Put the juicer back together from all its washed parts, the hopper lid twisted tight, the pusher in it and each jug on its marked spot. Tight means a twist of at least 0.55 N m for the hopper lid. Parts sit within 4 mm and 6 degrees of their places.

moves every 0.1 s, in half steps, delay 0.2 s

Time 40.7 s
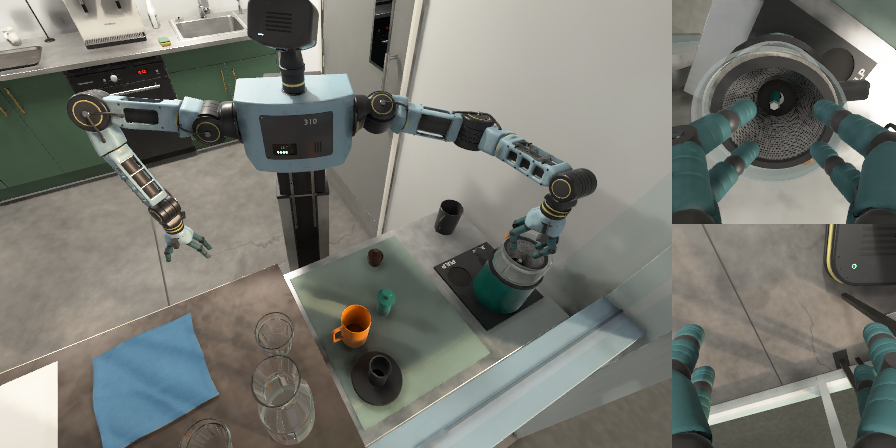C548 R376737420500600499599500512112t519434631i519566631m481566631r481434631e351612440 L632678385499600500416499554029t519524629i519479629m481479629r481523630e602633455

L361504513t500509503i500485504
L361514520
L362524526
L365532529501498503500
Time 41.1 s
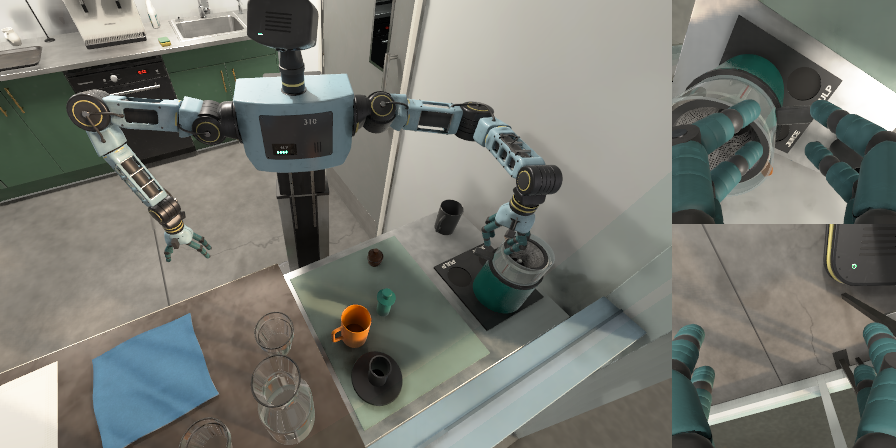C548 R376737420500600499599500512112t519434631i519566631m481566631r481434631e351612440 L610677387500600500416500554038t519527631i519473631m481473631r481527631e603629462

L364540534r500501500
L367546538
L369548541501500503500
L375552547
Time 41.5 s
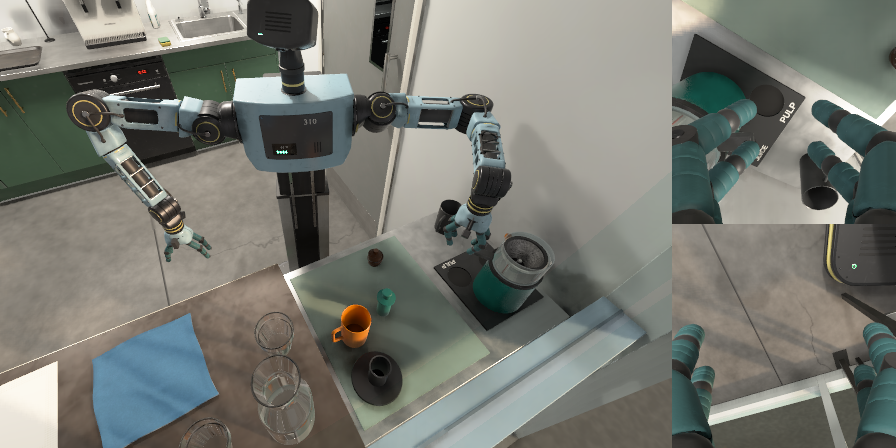C548 R376737420500600499599500512112t519434631i519566631m481566631r481434631e351612440 L587684391500600500416500554039t519528631i519472631m481472631r481528631e604627466

L380554551
L384560555
L384564558499500502500
L388570560
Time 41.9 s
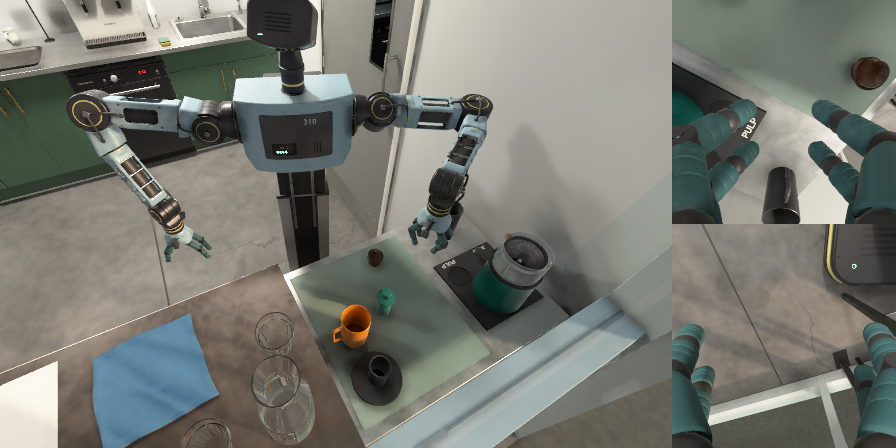C548 R376737420500600499599500512112t519434631i519566631m481566631r481434631e351612440 L566693399500600501416500554039t519528631i519472631m481472631r481528631e603629465

L394572562e494544471
L405570559e494546468
L418564553
L441554543
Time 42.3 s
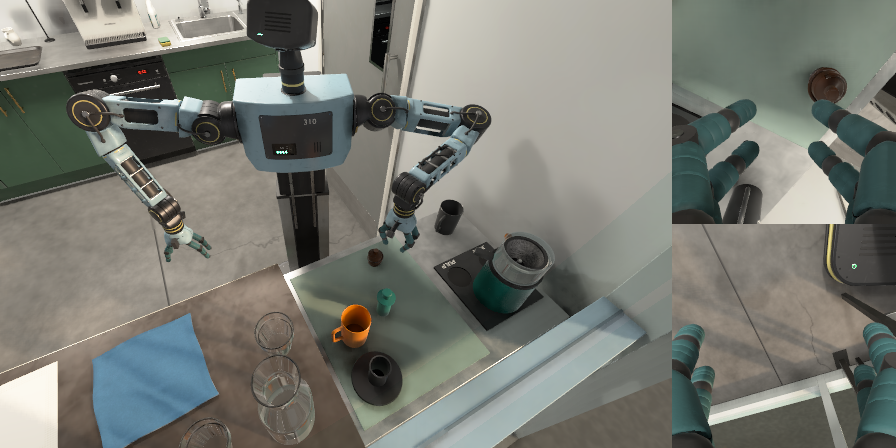C548 R376737420500600499599500512112t519434631i519566631m481566631r481434631e351612440 L548705409500600500416500554039t519528631i519472631m481472631r481528631e603636460

L462540531
L480526518
hold
L497504505
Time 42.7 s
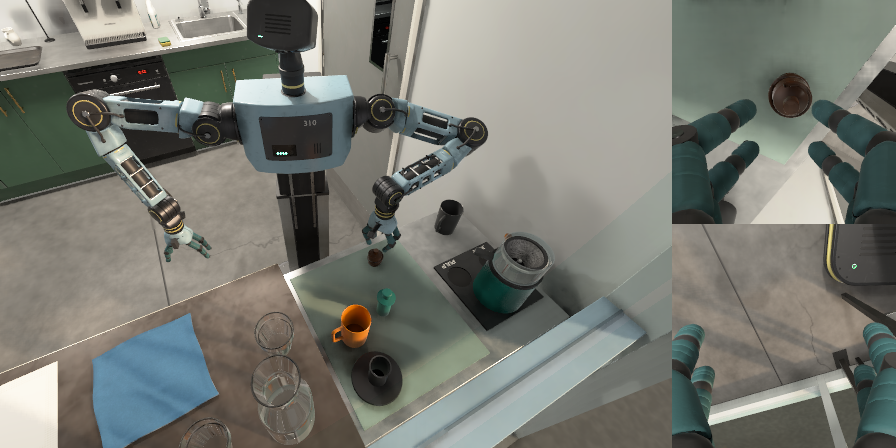C548 R376737420500600499599500512112t519434631i519566631m481566631r481434631e351612440 L540713415500600500416500554039t519528631i519472631m481472631r481528631e601643457

hold
L501500503
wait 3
R501496503e500496500 L501496503e500496500
R501484503e500486500 L501484503e500486500
R501468503e500470500 L501468503e500472500
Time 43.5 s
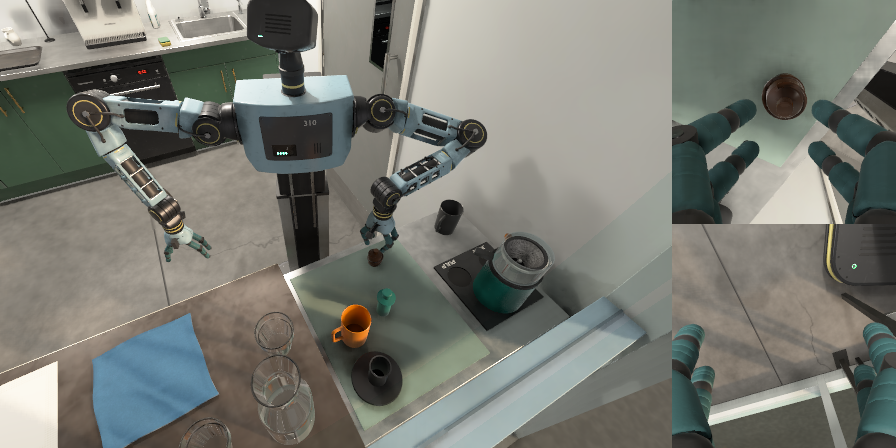C548 R376737420500600499599500512112t519434631i519566631m481566631r481434631e351612440 L539714415500600500416500554039t519528631i519472631m481472631r481528631e601643457

R500450500e502452501 L501452503e500458500
R500446500e502446501 L501446503e500452500
R502446501e500448500 L502446501e500452500
R501448503e500448500 L502446501e500450500
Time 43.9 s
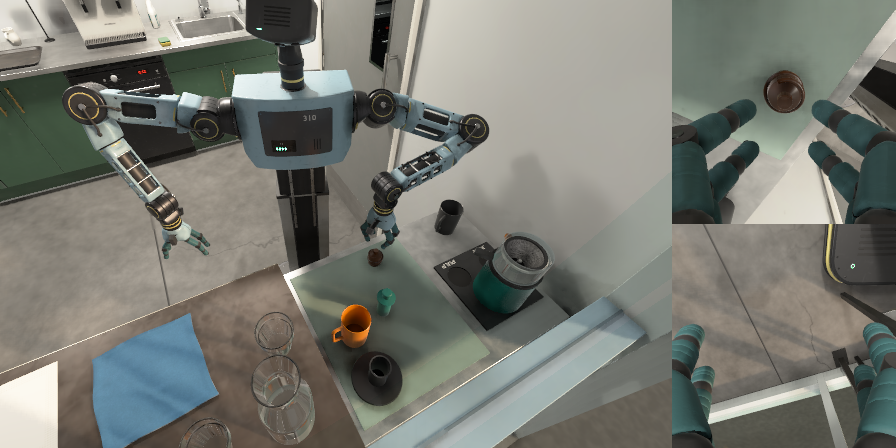C548 R375729419500600499599500512112t519434631i519566631m481566631r481434631e352605441 L539707415500600500416500554039t519528631i519472631m481472631r481528631e601637457

R501448503e500448500 L502448501e500450500
R501450503e500450500 L501452503e500452500
R501452503e500454500 L501454503e498454499
R499454502e498454499 L501454503e498454499
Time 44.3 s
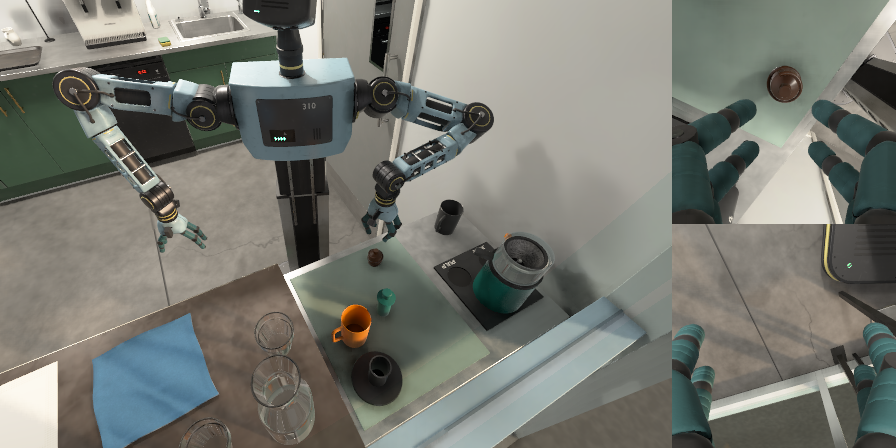C548 R376721420500600499599500512112t519434631i519566631m481566631r481434631e352596441 L539698415500600500416500554039t519528631i519472631m481472631r481528631e601628457

R499450502e500452500 L501450503e498450499
R501454503e498456499 L501454503e498452499
R501464503e497466498 L501464503e498456499
hold
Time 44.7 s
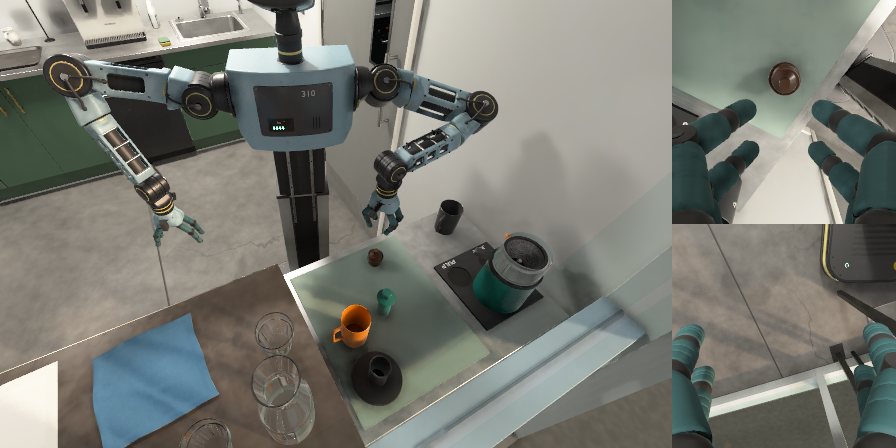C548 R375712420500600499599500512112t519434631i519566631m481566631r481434631e352588441 L539690415500600500416500554039t519528631i519472631m481472631r481528631e601620457

hold
hold
hold
R502498501 L506530506
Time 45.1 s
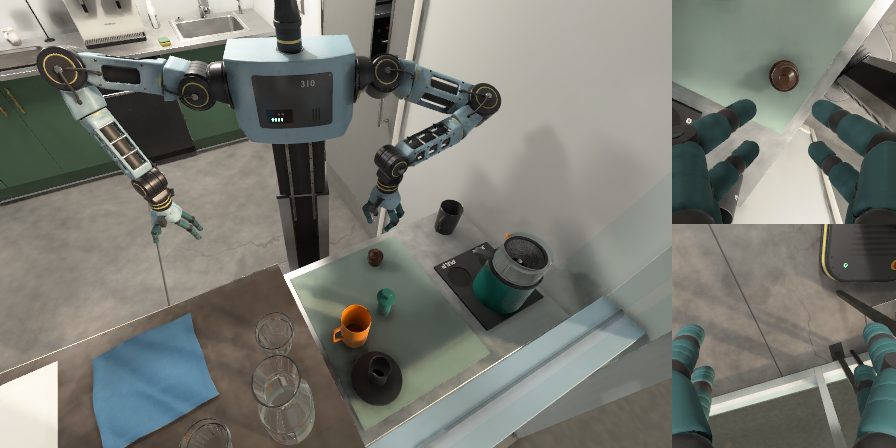C548 R375710420500600499599500512112t519434631i519566631m481566631r481434631e351586440 L539688415500600500416499554039t519528631i519472631m481472631r481528631e601617457

L510562511
L513592517
L514602520
L511602521
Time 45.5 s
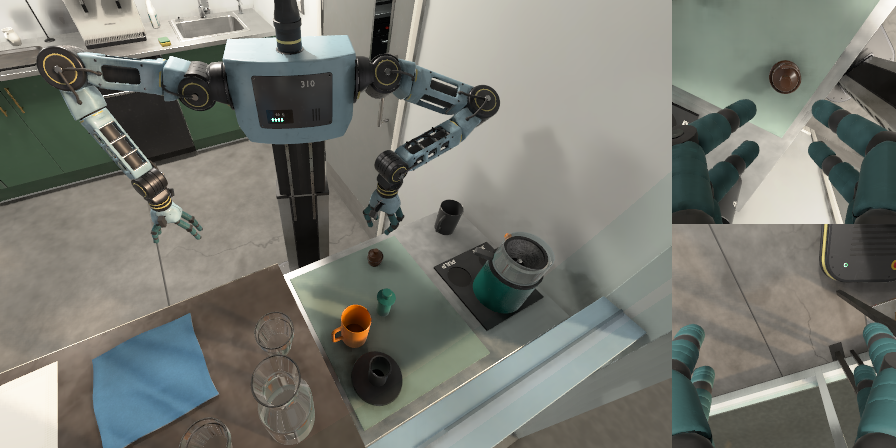C548 R376710420500600499599500512112t519434631i519566631m481566631r481434631e351586440 L540696416500600501416499554039t519528631i519472631m481472631r481528631e601619458

L509598520
L503590514
L502584508
L500576504
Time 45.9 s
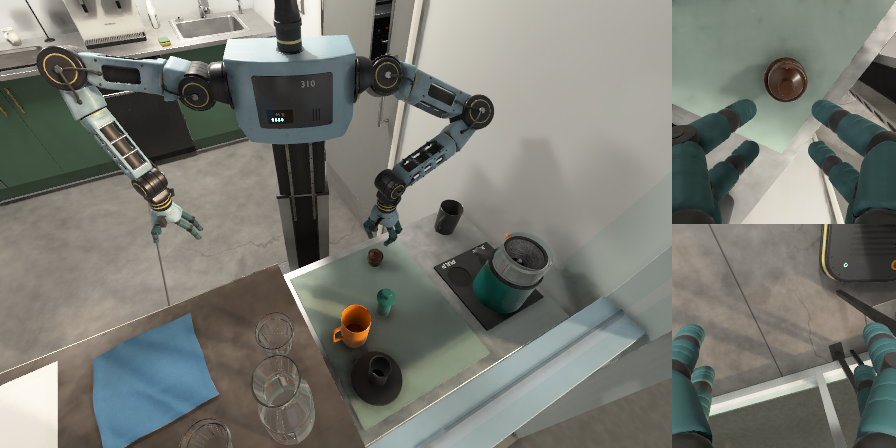C548 R376710420500600499599500512112t519434631i519566631m481566631r481434631e351586440 L542714419500600501416499554039t519528631i519472631m481472631r481528631e599625458

L500566504
L501542503
L501520503
hold
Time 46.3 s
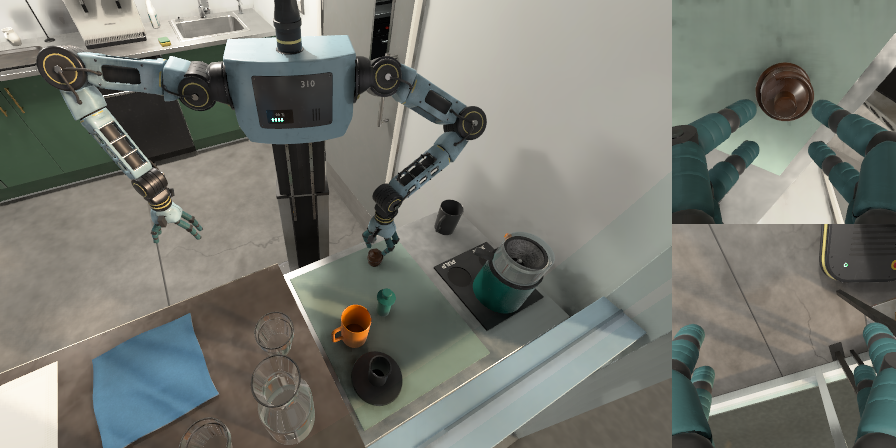C548 R376710420500600499599500512112t519434631i519566631m481566631r481434631e351586440 L542725419499600501416499554039t519528631i519472631m481472631r481528631e596631457

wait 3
L502500501
L503500499
hold
hold
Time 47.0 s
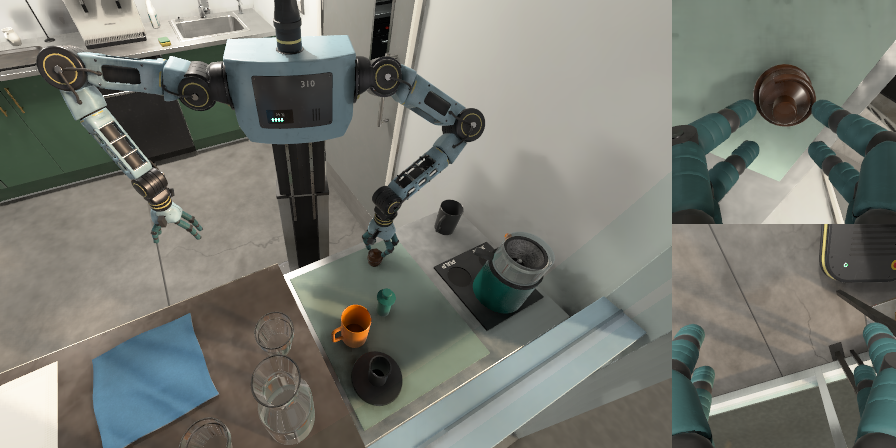C548 R376710420500600499599500512112t519434631i519566631m481566631r481434631e351586440 L542726420500600500416500554039t519528631i519472631m481472631r481528631e596631457

hold
L501500506
L500500507
hold
hold
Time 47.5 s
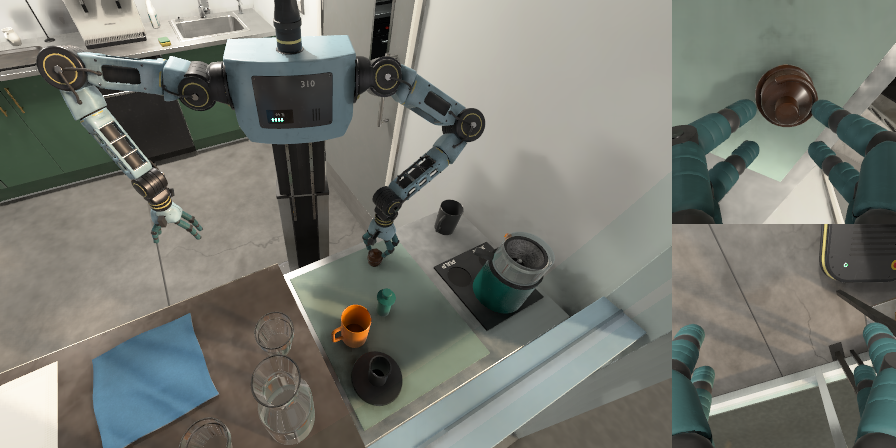C548 R376710420500600499599500512112t519434631i519566631m481566631r481434631e351586440 L542726419500600500416500554039t519528631i519472631m481472631r481528631e596631457

L501500503
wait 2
Lt500488500i500512500m500512500r500488500
hold
Lt500488500i500512500m500513500r500487500
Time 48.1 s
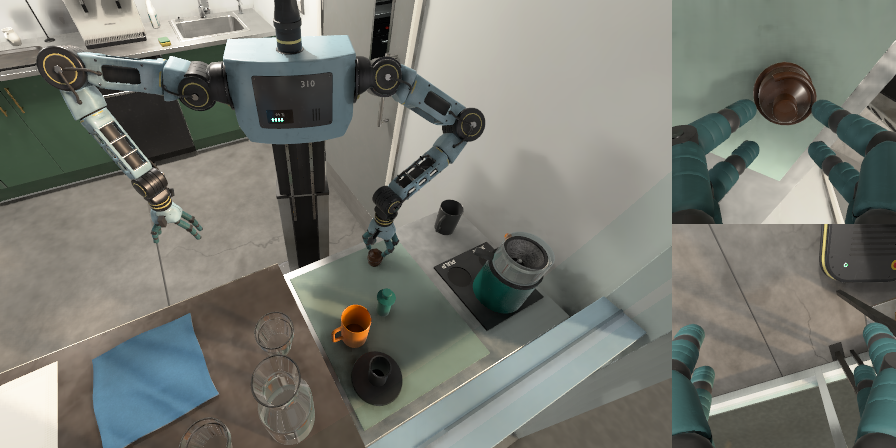C548 R376710420500600499599500512112t519434631i519566631m481566631r481434631e351586440 L542726420500600500416500554036t519526631i519474631m481474631r481526631e596631457

Lt500496498i500506498m500507498r500493498
Lt500486494i500520491m500521491r500479491
Lt500477488i500533481m500533480r500468480
Lt500472484i500539472m500536473r500464473
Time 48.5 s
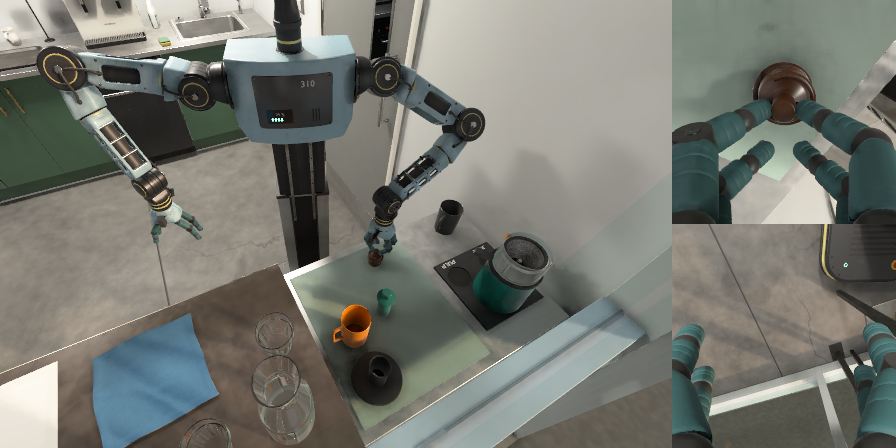C548 R376710420500600499599500512112t519434631i519566631m481566631r481434631e351586440 L542726420500600500416500554014t519515630i519485630m481488629r481512629e596631457

Lt500473484i500540471m500530476r500470476
L502486501t500473484i500540471m500530477r500470477
L502464501
L511434497
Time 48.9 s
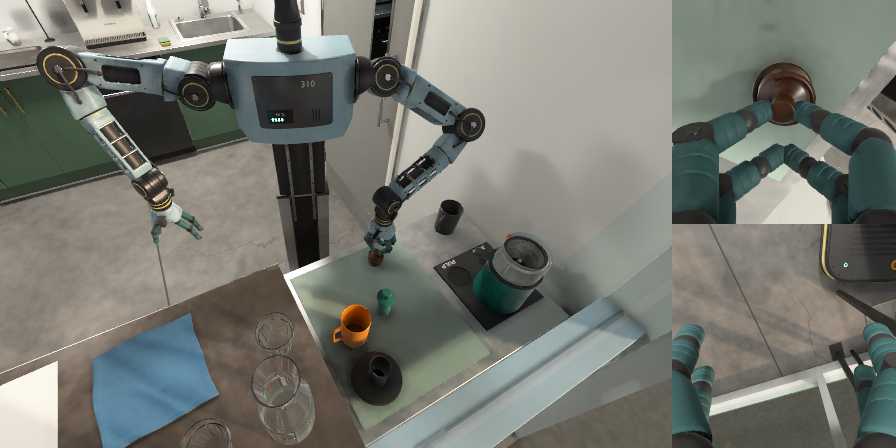C548 R376710420500600499599500512112t519434631i519566631m481566631r481434631e351586440 L542726420500600500416499554011t519513629i519486630m481495626r481505626e596631457

L525406494
L541388490
L555384487
L569388484
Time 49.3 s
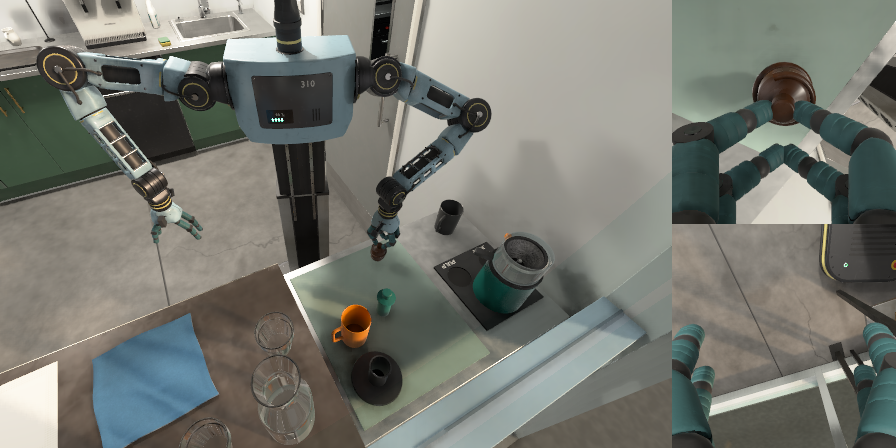C548 R376710419500600499599500512112t519434631i519566631m481566631r481434631e351586440 L546712419499600500416500554011t519513629i519486630m481495626r481505626e600622460

L578392480500498500500
L586396478
L589400477500496500500
L594404473
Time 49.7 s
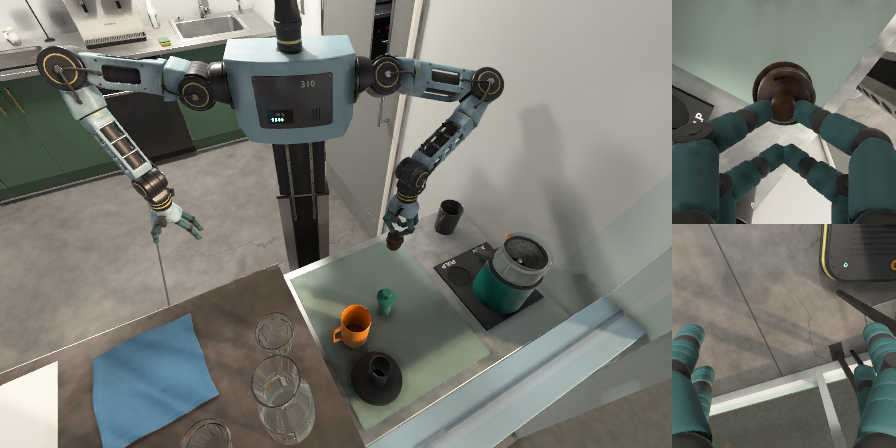C548 R376710420500600499599500512112t519434631i519566631m481566631r481434631e351586440 L558693415499600500415500553010t519513629i519486630m481495626r481505626e603605468

L599410469e493448542
L603414467501498498500
L602418469500496500500t500474486r500471478
L603420470
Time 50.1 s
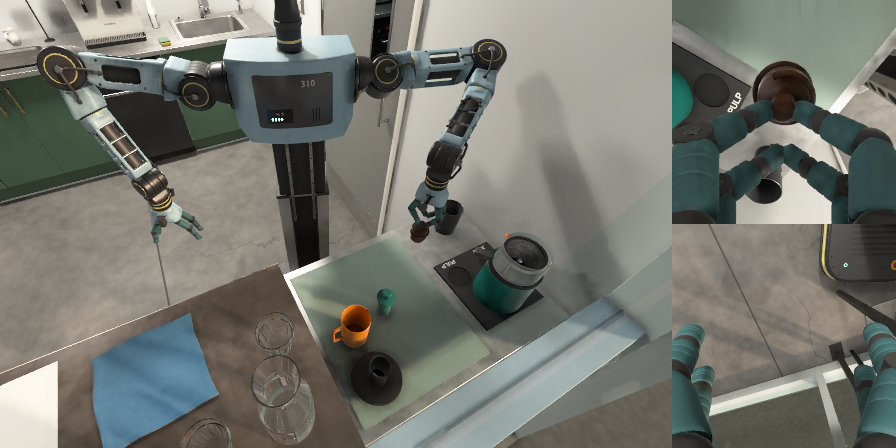C548 R376710420500600499599500512112t519434631i519566631m481566631r481434631e351586440 L575678410499600500415500552010t519512629i519486630m481495626r481505626e602594476

L605422471500496500500
L608426470
L610430467t500475486i500539472m500529479r500471479
L613432466501498498500
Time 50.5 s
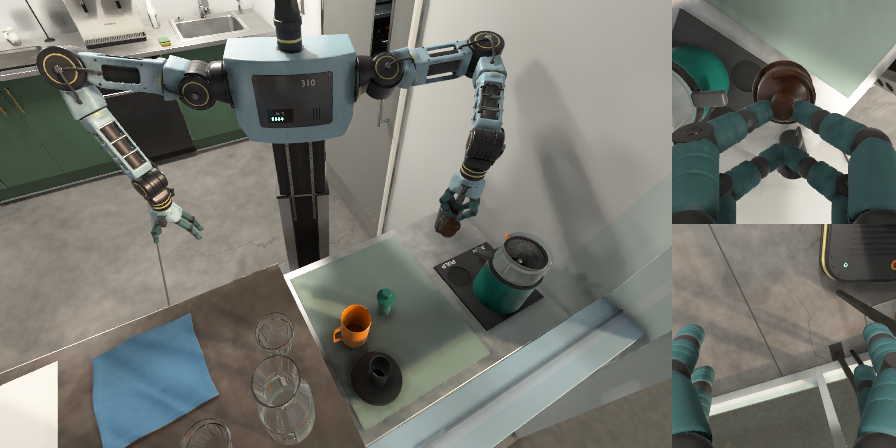C548 R376710420500600499599500512112t519434631i519566631m481566631r481434631e351586440 L593664404499600500414499550010t519512629i519486630m481495626r481505626e602591478

L613436466501496498500t500476487i500538473m500528480r500472480
L615444465
L621454464499496497500t500477488i500537474m500527480r500473480
L621470464
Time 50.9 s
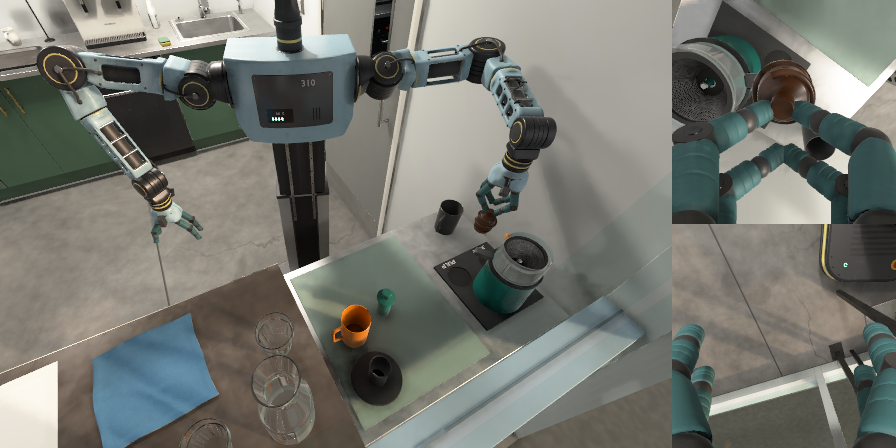C548 R376710420500600499599500512112t519434631i519566631m481566631r481434631e351586440 L612653398498600501413498549010t519512629i519486630m481495627r481505627e603595473

L618490465t500478488i500536475m500526481r500474481
L605518471499498497500i500536476
L585544477t500478489r500474482
L561574486
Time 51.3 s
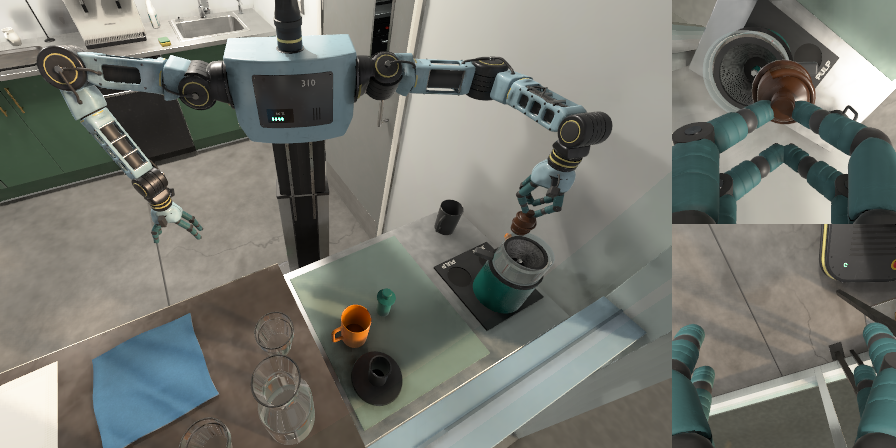C548 R376710420500600499599500512112t519434631i519566631m481566631r481434631e351586440 L633650392498600500412498548009t519512629i519486630m481495627r481505627e603603461

L536600491
L517614499
L506610501i500535477m500525482r500475482
L501588503
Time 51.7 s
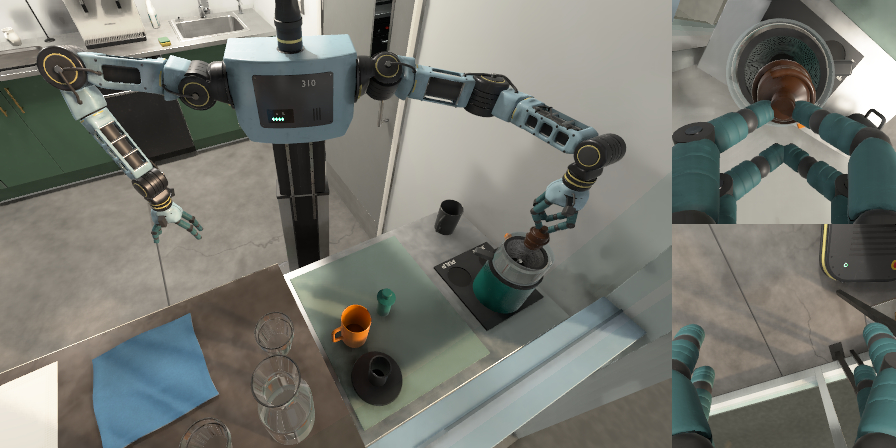C548 R376710420500600499599500512112t519434631i519566631m481566631r481434631e351586440 L641666389498600500412498547009t519512629i519487630m481495627r481505627e602609455

L501562503t500479489m500524483r500476483
L499536502t500479490i500534478r500476484
L499516502
hold
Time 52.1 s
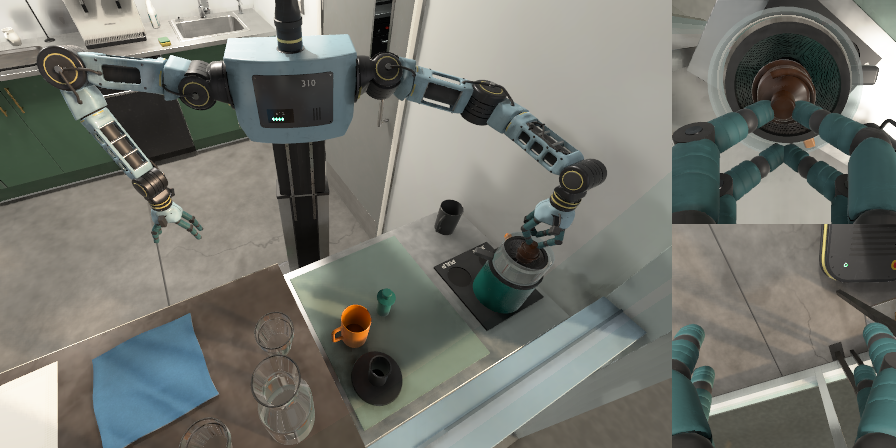C548 R376710420500600499599500512112t519434631i519566631m481566631r481434631e351586440 L642678389499600500412499547009t519512629i519487630m481495627r481505627e601612453

hold
L498498503t500480490i500533479m500523485r500477485
hold
Lt500481490i500532480m500522485r500478485
L499498506498500499500t500481491r500478486
L498500508498502499500
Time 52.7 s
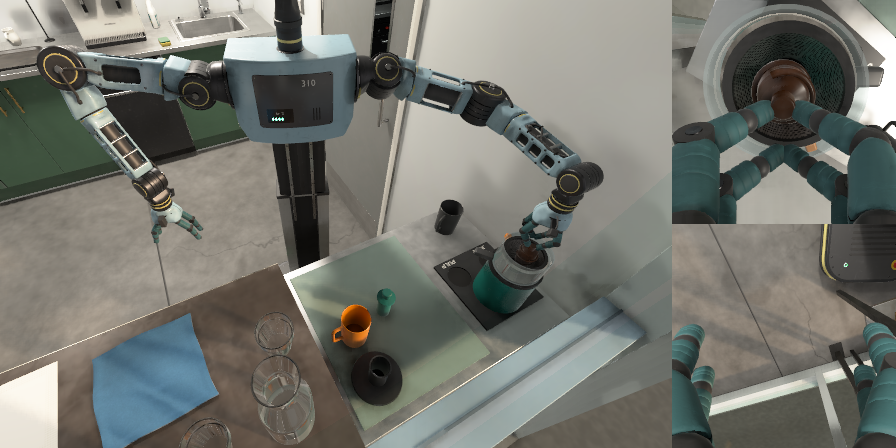C548 R376710420500600499599500512112t519434631i519566631m481566631r481434631e351586440 L642679389499600500412499547009t519512630i519487630m481495627r481505627e601612454

L496502510497504498500
L495502511
L498504511
L499506506498500499500
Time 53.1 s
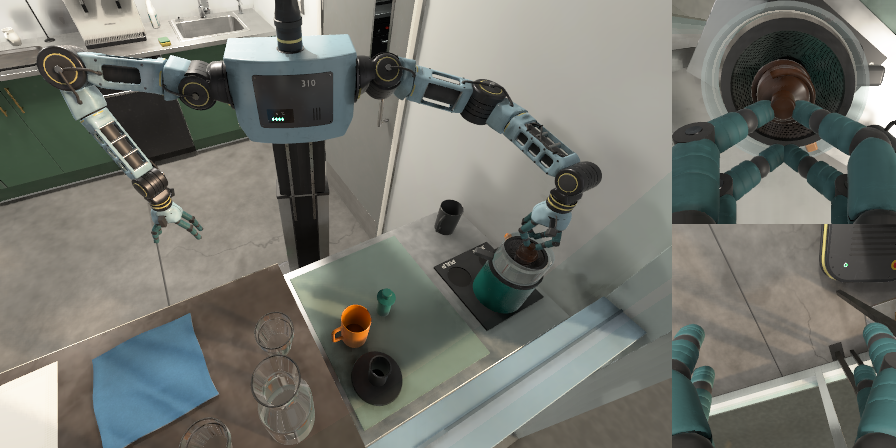C548 R376710420500600499599500512112t519434631i519566631m481566631r481434631e351586440 L641680390500600499413501549009t519512630i519487630m481495627r481505627e602612456

L498510503
L497512501
L497510501i500531481m500521486
L499510502
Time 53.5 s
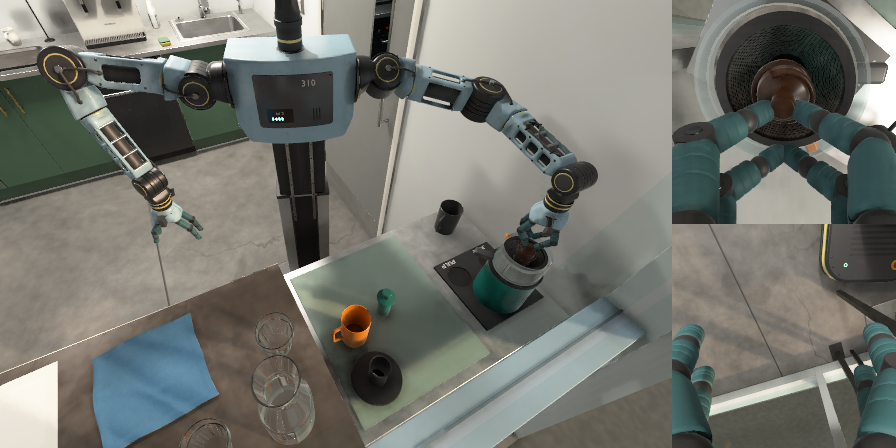C548 R376710420500600499599500512112t519434631i519566631m481566631r481434631e351586440 L641681391501600498413502549009t519512630i519487630m481495627r481505627e602612457

L498510503
L498510503
L498510503
L499510502
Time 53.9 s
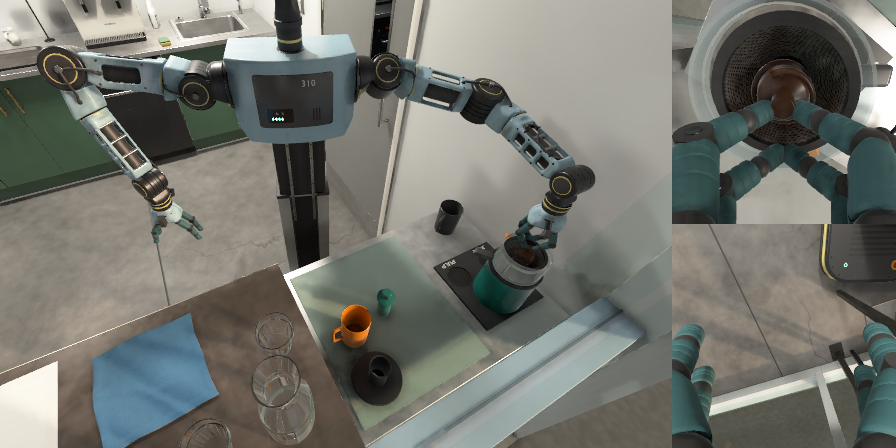C548 R376710420500600499599500512112t519434631i519566631m481566631r481434631e351586440 L641684391501600498413502549009t519512630i519487630m481495627r481505627e602612456

L499510502
L498510503
L498510503
L498508503
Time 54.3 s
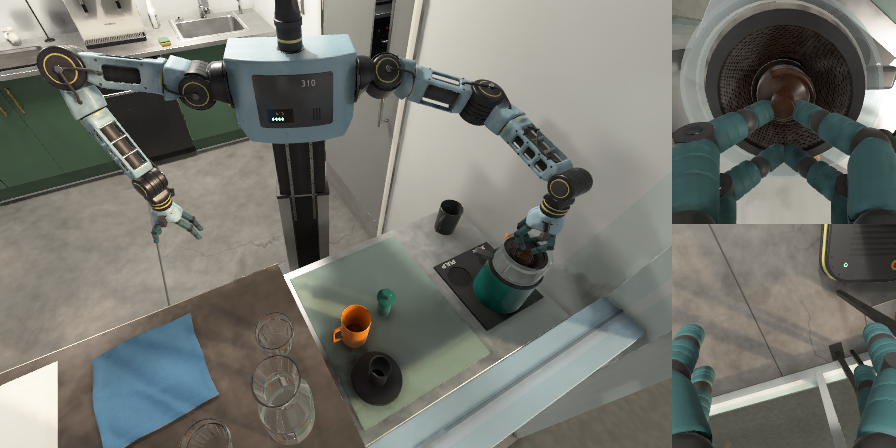C548 R376710420500600499599500512112t519434631i519566631m481566631r481434631e351586440 L641686391501600498413502549009t519512630i519487630m481495627r481505627e602613456

L498506503
L498496503
hold
hold
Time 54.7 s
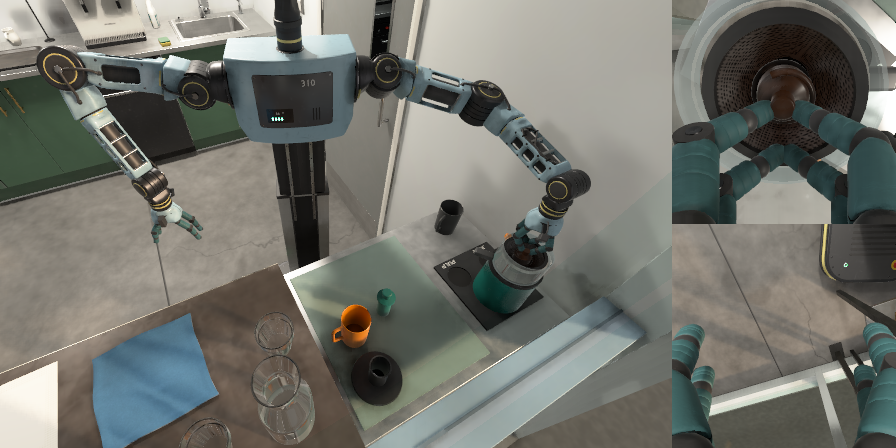C548 R376710420500600499599500512112t519434631i519566631m481566631r481434631e351586440 L641687391501600498413502549009t519512629i519486630m481495627r481505627e602614456

L501498503
hold
hold
Lt500491496i500517492m500511494r500489494
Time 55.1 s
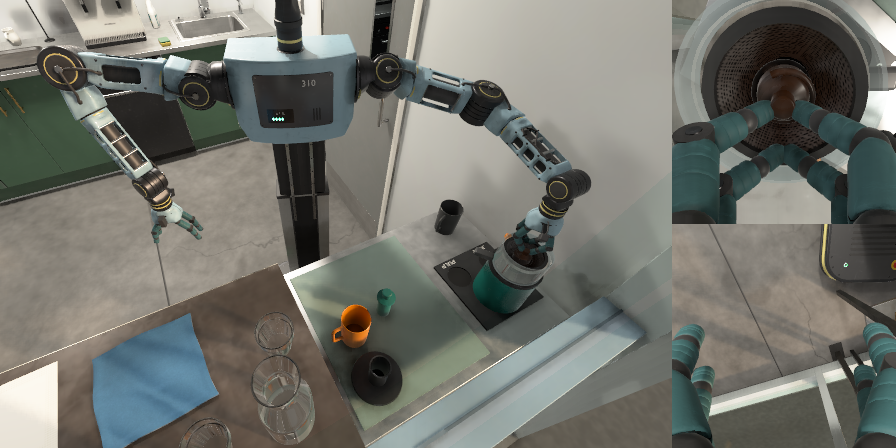C548 R376710420500600499599500512112t519434631i519566631m481566631r481434631e351586440 L641687391501600498413502549009t519512630i519487630m481495627r481505627e602613456

Lt500500499i500501500m500499500r500499500
Lt500502500i500498500m500498500r500502500
Lt500504500i500496500m500496500r500504500
Lt500504500i500496500m500497500r500504500
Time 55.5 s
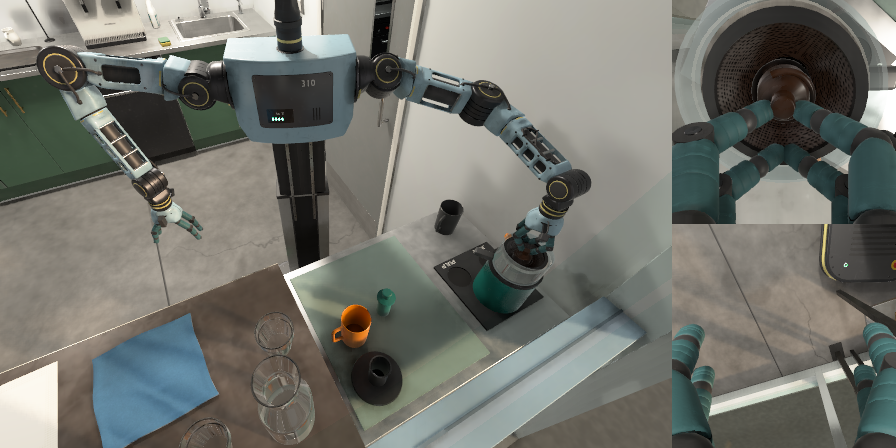C548 R376710420500600499599500512112t519434631i519566631m481566631r481434631e351586440 L641686391501600498413502549013t519514630i519485630m481493628r481506628e602613456

Lt500503500
Lt500501500r500502500
Lt500502501m500494502r500506502
L497486501t500502501m500492502r500508502
L494464501t500503501i500499501m500491503r500509503
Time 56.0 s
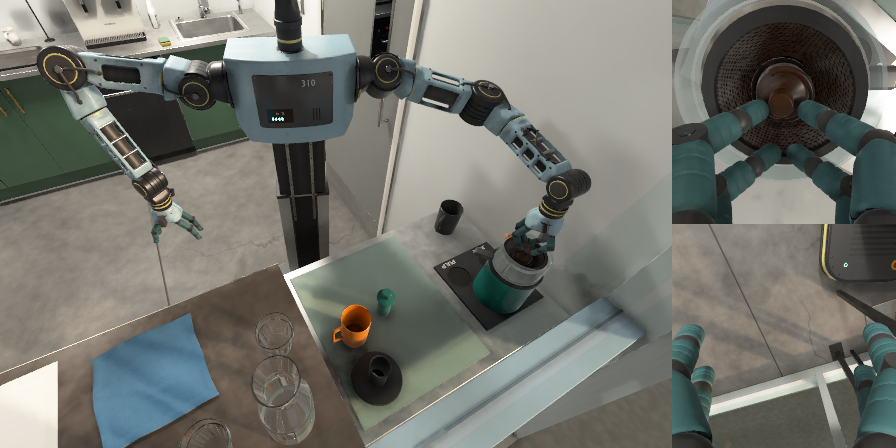C548 R376710420500600499599500512112t519434631i519566631m481566631r481434631e351586440 L641686391501600498413502549020t519518630i519481630m481490628r481510628e602613456

L482446491500502500500m500493502
L459440475i500498501r500504502
L432448454500504500500i500499500
L411458438500508500500r500502500
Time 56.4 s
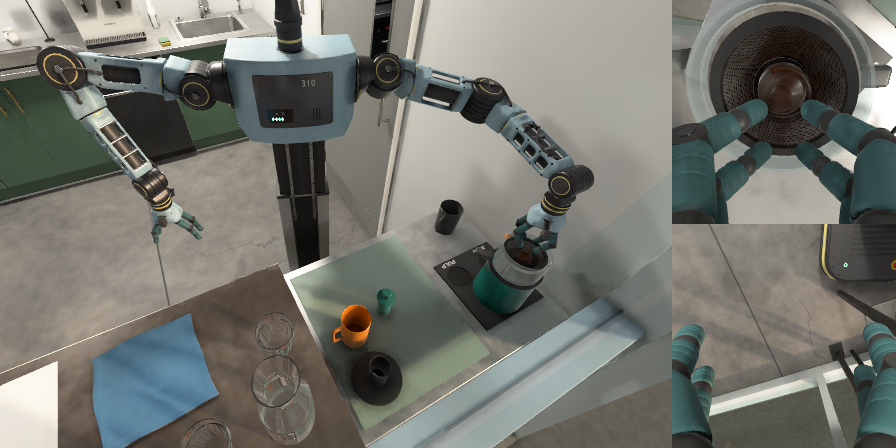C548 R376710420500600499599500512112t519434631i519566631m481566631r481434631e351586440 L640681390501600498413502549024t519520631i519480631m481481630r481519630e602611457

L396470432502514501500r500501500
L390478427502518501500
L388484426502518501500
L388486426500520500500
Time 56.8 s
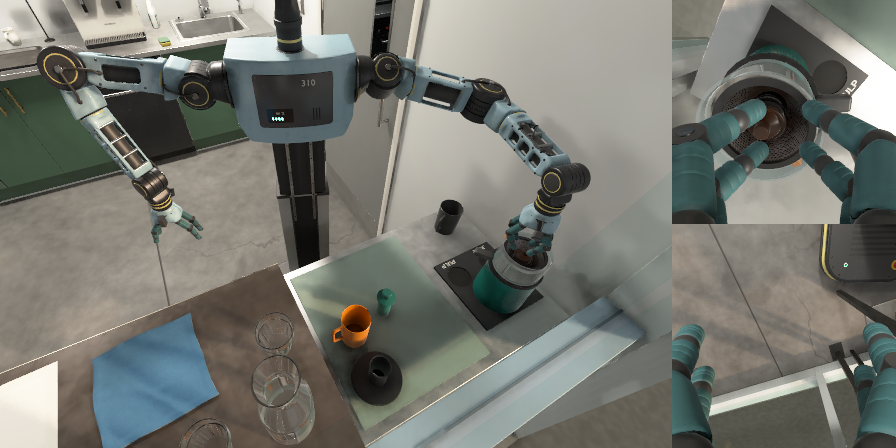C548 R376710420500600499599500512112t519434631i519566631m481566631r481434631e351586440 L625674380501600499416502554025t519521631i519479631m481480631r481521631e601613452

L388488426499520502500
L390492427499520502500
L390496427502520501500
L391500426502520501500e458516420
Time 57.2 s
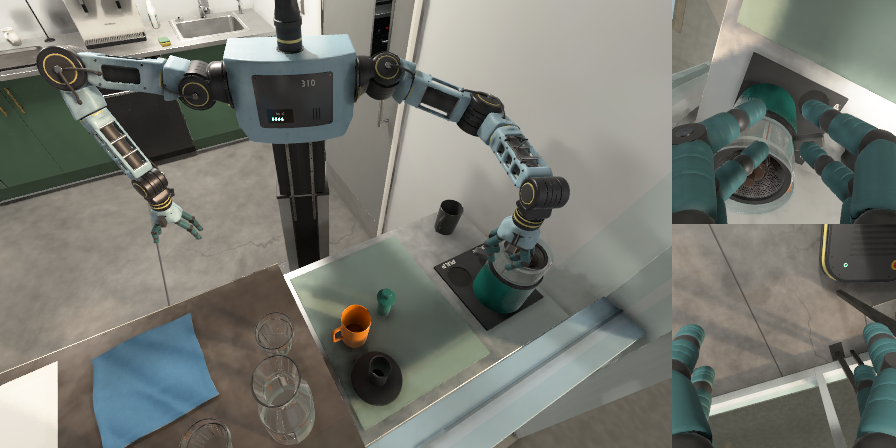C548 R376710420500600499599500512112t519434631i519566631m481566631r481434631e351586440 L606672367501600499423501563025t519521631i519479631m481480631r481521631e597618442

L389500425500520500500
L388502426500520500500
L390504427500520500500
L391508429499520502500
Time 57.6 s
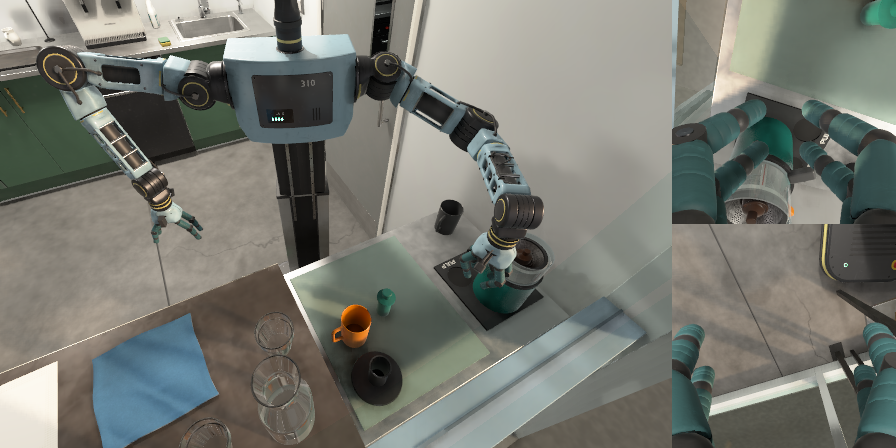C548 R376710419500600499599500512112t519434631i519566631m481566631r481434631e351586440 L587672353501600500431500572025t519521631i519479631m481480631r481521631e589621428

L394512428499518502500
L396518429500516500500
L404522434500512500500
L417524444498508499500
